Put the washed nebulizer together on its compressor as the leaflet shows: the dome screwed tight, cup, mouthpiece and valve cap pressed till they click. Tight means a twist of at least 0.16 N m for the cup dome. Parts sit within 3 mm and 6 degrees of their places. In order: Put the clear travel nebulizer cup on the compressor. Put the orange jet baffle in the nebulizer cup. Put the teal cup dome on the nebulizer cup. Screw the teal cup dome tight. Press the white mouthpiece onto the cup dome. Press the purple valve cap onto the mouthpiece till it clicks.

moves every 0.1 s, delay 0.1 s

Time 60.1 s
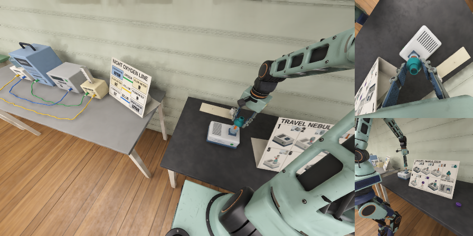C551 R582628347499600500435499576046e570505277

R499503500
R499504500
R500505499
R500505499
R500505500
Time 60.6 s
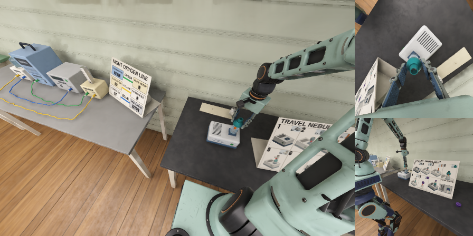C551 R582631346499600500435499576046e571505278

R499505500499500499500
R500506500
R500505500500500500500
R500505500
R500505500
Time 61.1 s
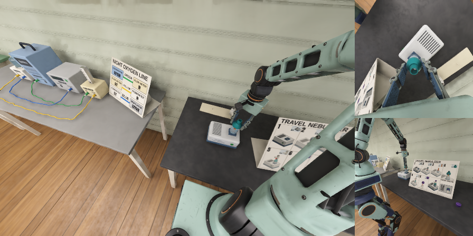C551 R581633346499600499435500576046e572506280

R500505500
R500505500
R500506500
R500506500
R500505500
